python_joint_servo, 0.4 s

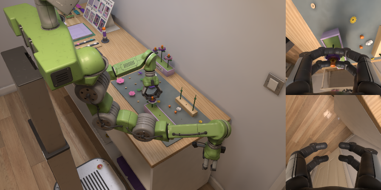R joints 44 13 48 45 130 134 42, 444 -552 124, 0 0 -100, 72 70 0, 25, tips 19 -21 131, 18 20 131, -18 20 131, -18 -20 131. L joints -21 3 50 54 149 134 -45, 489 -47 119, -11 -30 -95, 93 -36 0, 0, tips 18 7 130, 18 -4 130, -18 -13 129, -18 12 129. Torso joints 776. Base. Camera -178 -898 1180, 42 59 -69, 82 -57 0
right.servo_j([0.773, 0.225, 0.834, 0.793, 2.272, 2.344, 0.728])
right.gripper.move(0.025)
right.move_thumb(0.019, -0.021, 0.131)
right.move_index(0.018, 0.020, 0.131)
right.move_middle(-0.018, 0.020, 0.131)
right.move_ring(-0.018, -0.020, 0.131)
left.servo_j([-0.369, 0.046, 0.881, 0.943, 2.607, 2.347, -0.778])
left.gripper.move(0.000)
left.move_thumb(0.018, 0.007, 0.130)
left.move_index(0.018, -0.004, 0.130)
left.move_middle(-0.018, -0.013, 0.129)
left.move_ring(-0.018, 0.012, 0.129)
torso.move(0.776)
base.move(0.000, 0.000, 0.000)

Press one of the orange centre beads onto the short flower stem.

right.servo_j([0.773, 0.224, 0.835, 0.794, 2.271, 2.345, 0.727])
right.move_thumb(0.019, -0.022, 0.131)
left.servo_j([-0.370, 0.043, 0.892, 0.942, 2.595, 2.362, -0.786])
left.move_thumb(0.018, 0.003, 0.128)
left.move_index(0.018, 0.002, 0.127)
left.move_middle(-0.018, -0.007, 0.127)
left.move_ring(-0.018, 0.007, 0.127)
